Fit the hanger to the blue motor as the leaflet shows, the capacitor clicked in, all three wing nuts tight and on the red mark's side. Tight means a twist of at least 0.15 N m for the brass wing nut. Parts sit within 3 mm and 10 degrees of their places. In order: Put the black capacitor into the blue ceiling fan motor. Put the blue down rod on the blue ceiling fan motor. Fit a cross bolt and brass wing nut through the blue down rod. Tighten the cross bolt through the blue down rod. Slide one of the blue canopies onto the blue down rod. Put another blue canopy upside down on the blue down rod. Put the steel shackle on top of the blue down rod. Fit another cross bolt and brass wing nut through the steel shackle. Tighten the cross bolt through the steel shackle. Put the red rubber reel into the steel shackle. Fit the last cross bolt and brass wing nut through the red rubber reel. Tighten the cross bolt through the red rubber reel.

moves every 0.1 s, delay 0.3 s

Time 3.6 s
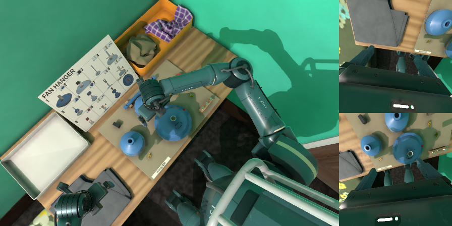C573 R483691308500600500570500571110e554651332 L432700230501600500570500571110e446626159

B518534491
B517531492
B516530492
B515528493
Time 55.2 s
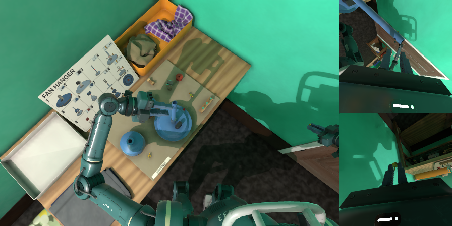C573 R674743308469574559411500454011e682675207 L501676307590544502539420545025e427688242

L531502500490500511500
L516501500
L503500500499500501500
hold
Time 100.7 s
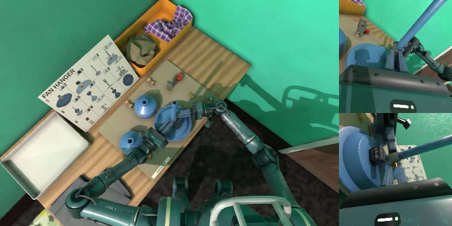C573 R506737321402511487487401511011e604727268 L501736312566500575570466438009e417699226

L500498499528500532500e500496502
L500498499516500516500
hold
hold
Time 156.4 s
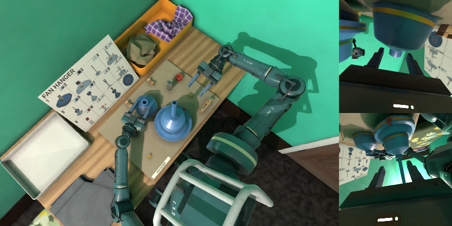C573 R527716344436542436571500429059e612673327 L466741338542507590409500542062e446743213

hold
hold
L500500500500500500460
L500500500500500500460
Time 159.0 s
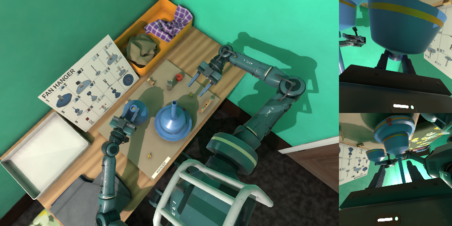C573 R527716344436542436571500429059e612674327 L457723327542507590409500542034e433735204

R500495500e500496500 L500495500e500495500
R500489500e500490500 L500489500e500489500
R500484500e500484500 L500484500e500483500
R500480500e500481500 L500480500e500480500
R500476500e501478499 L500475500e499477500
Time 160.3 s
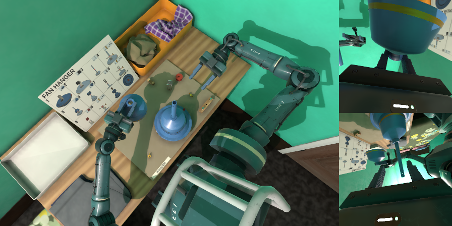C573 R527695344436542436571500429059e612657326 L457703327542507590409500542034e432717204

R500478500e500478500 L500478500e500478500
R500480500e500479500 L500479500e500479500
R500480500e500479500 L500479500e500480500
R500481500e500480500 L500481500e501481500
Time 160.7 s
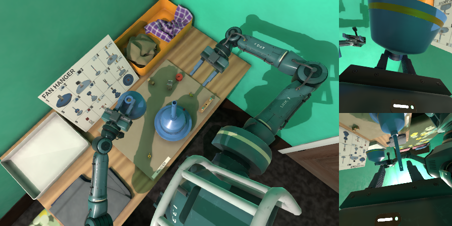C573 R527687344436542436571500429059e612648326 L457695327542507590409500542034e432708204

R500479500e500479500 L500479500e500479500
R500479500e500479500 L500479500e500479500
R500479500e500479500 L500479500e500479500
R500479500e500479500 L500479500e500479500
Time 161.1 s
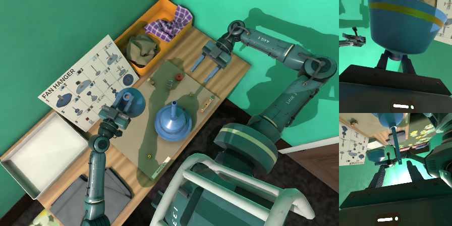C573 R527678344436542436571500429059e612639326 L457686327542507590409500542034e432700204

R500480500e500479500 L500479500e500480500
R500480500e500480500 L500480500e500480500
R500482500e500481500 L500483500e501482499
R500487500e500482501 L500487500e503485499
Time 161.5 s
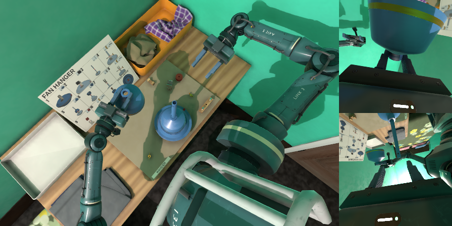C573 R527671344436542436571500429059e612630326 L457679327542507590409500542034e432691204

R500494500e500489501 L500493500e503491499
Le501497499
hold
hold
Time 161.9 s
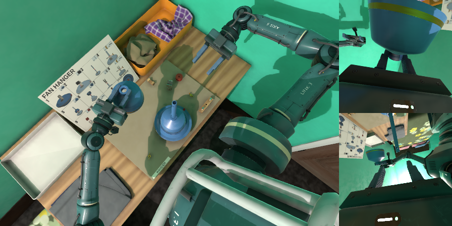C573 R527663344436542436571500429059e612622327 L457671327542507590409500542034e433683204

hold
hold
L500499500503501505500
L500499500506501512500
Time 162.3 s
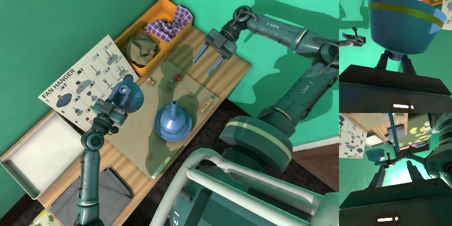C573 R527663344436542436571500429059e612622327 L457671327542507590409500542034e433682204

L501500500511502523500
L501500500516503534500
L500500500519503540500
L500500500520503543500e502502500
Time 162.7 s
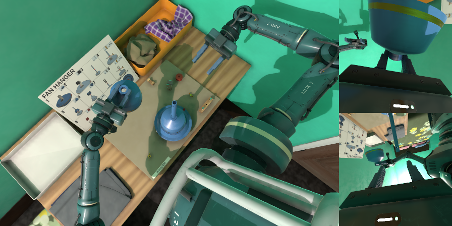C573 R527663344436542436571500429059e612622327 L457671327542507590411487543034e434683204

L501500500520504545500
L500499500521504545500
L500500500521504545500
L500500500521504545500
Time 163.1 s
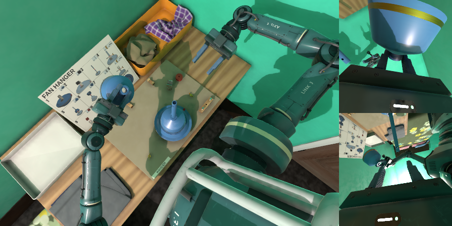C573 R527663344436542436571500429059e612622327 L457671327542507590438430534034e435685205

L500499500521504545500
L501499499520503542500
L505496497514503529500e498499498
L511489493508503515500
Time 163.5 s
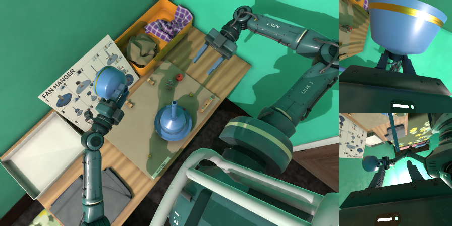C573 R527663344436542436571500429059e612622327 L457671327543507590497400509034e437686205

L521480487506504510500
L530473482508505512500
L536468480510506514500
L538467480510506515500
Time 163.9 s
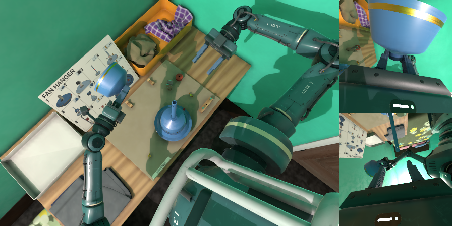C573 R527663344436542436571500429059e612622327 L459669326543506590532406491034e437686205

L540467479511506515500
L541467480511506515500
L543468481511506515500
L545469482512506515500
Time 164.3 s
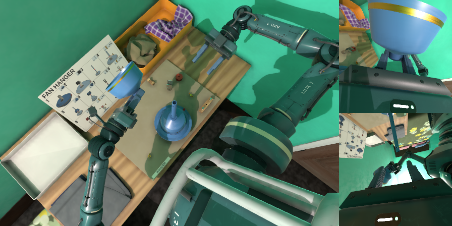C573 R527663344436542436571500429059e612622327 L475654317550503587550417475034e434684202

L546473483512505514500
L547477485513505514500
L547489490513505514500
L542504497513506514500
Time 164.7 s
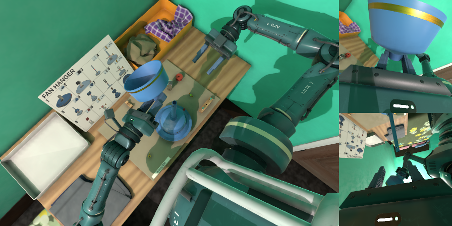C573 R527663344436542436571500429059e612622327 L491643309555501583562433459034e432680206

L527523507513506514500
L510537514513505513500e491490496
L497537514511503510500e484483493
L492528511508502507500e481475496
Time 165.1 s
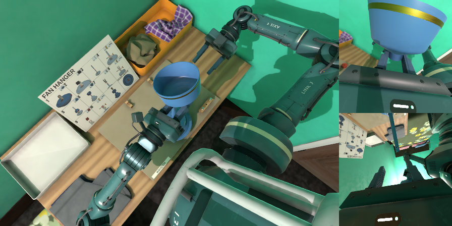C573 R527663344436542436571500429059e612622327 L512639305563497578570459442034e436680213

L492522509506502506500
L492521509506502506500
L487526513508501508500e482425516
L479534517511501510500
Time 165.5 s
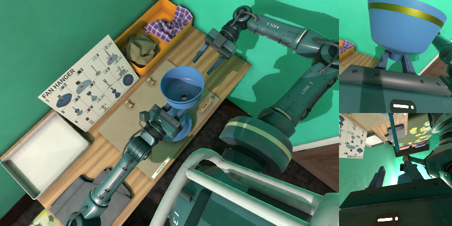C573 R527663344436542436571500429059e612622327 L511653311567494574572478434034e431674212

L484535512510503509500
L491529506506503505500
L497520502502501502500
L499514501
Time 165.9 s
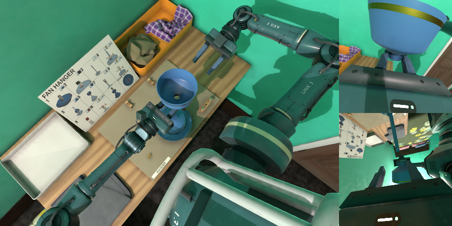C573 R527663344436542436571500429059e612622327 L507663315568493573572493431034e424649217

L501510500
L501505500
L500502500
L500500500
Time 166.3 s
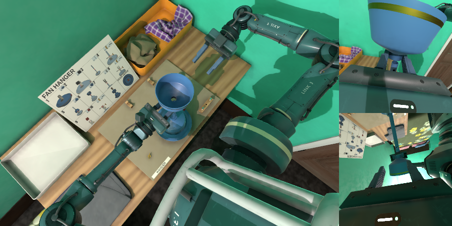C573 R527663344436542436571500429059e612622327 L504673317571493571571500429034e426649220

hold
hold
hold
L501503499
L502506498501500499500
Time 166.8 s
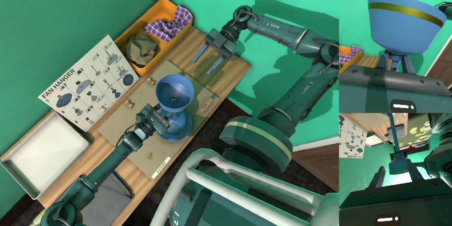C573 R527663344436542436571500429059e612622327 L505674317570493571571500429034e426650220

L502508498
L501508499
L501507500
L500505500
L500503500
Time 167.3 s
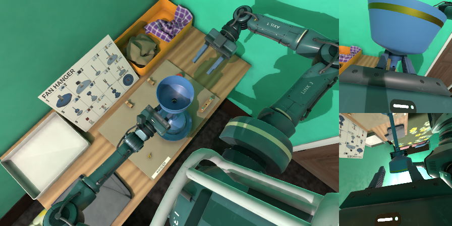C573 R527663344436542436571500429059e612622327 L505676316570491571571500429034e427652220

L500502500
hold
hold
hold
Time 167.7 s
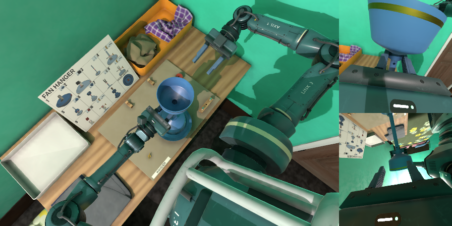C573 R527663344436542436571500429059e612622327 L505678316570491570571500429034e427653220

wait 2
L500505500
L500511500
L500522500e505509504
L499530500e507512505
L500536500
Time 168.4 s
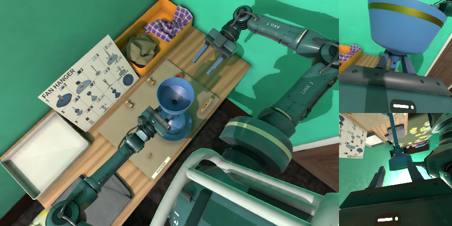C573 R527663344436542436571500429059e612622327 L505679316570491570571500429034e427654220

L500538500
L500539500
L500539500
L500538500
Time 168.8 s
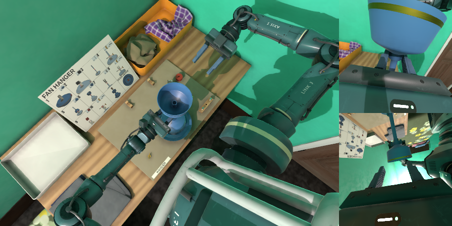C573 R527663344436542436571500429059e612622327 L505691316570491570571500429034e430659222

L500538500e516518507
L499533500
L500526501
L500518501
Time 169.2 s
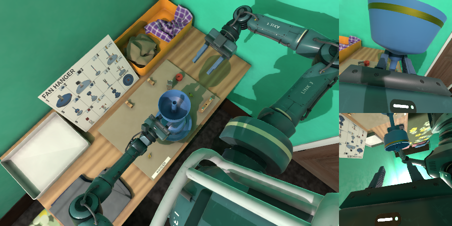C573 R527663344436542436571500429059e612622327 L505705316570491570571500429034e435668224

L500512500
hold
L500503500
hold
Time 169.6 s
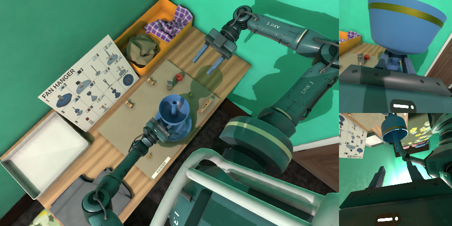C573 R527663344436542436571500429059e612622327 L506718317570491570571500429034e441674226

hold
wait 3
L500501500500500500515
L500501500500500500512
hold
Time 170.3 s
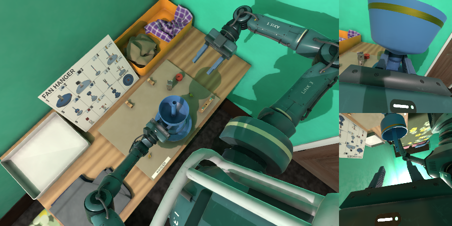C573 R527663344436542436571500429059e612622327 L506720317570491571571499429034e442675226

hold
L498499498500500500505
L495499495
L488500489500500500509
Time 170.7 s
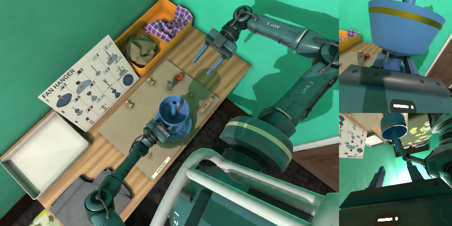C573 R527663344436542436571500429059e612622327 L506720316570491571571499429046e442675226

L481500482
L476500477
L475500474e481491482
L474499473e481492478
